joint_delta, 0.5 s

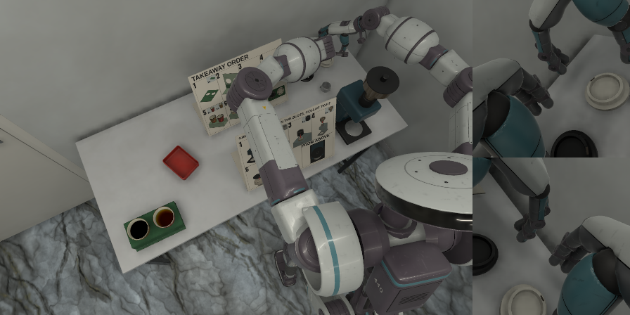R joints 108 37 -89 62 102 -48 -27, 947 -219 877, 0 0 -100, 70 71 0, 89, tips 21 4 153, 30 113 155, 6 113 154. L joints 121 13 -112 76 61 -52 72, 887 -104 873, 0 0 -100, -99 15 0, 89, tips 21 -3 153, 30 -113 155, 6 -113 154. Torso joints 430. Base. Camera 61 428 2030, 34 -8 -94, -19 -98 1

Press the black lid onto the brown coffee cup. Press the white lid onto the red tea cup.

R456481505466501531469485t500507500i500493500m500494500 L463493480484461527527487t500495500i500506500m500506500 T501
